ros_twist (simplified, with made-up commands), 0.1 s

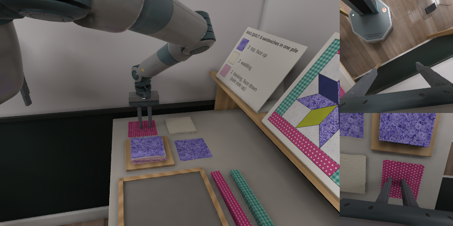R 622 -198 15, 0 0 -100, -30 95 0, 29. L 443 277 193, 0 0 -100, 0 100 0, 128. Base. Camera -222 -438 598, 85 13 -51, 15 -99 1

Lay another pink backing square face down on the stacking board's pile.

right_twist: {linear: {x: 0.000, y: 0.000, z: 0.000}, angular: {x: 0.00, y: 0.00, z: 0.00}}
right_gripper: {position: 0.020}
left_twist: {linear: {x: 0.000, y: 0.000, z: 0.000}, angular: {x: 0.00, y: 0.00, z: 0.00}}
left_gripper: {position: 0.128}
cmd_vel: {linear: {x: 0.000, y: 0.000}, angular: {z: 0.00}}
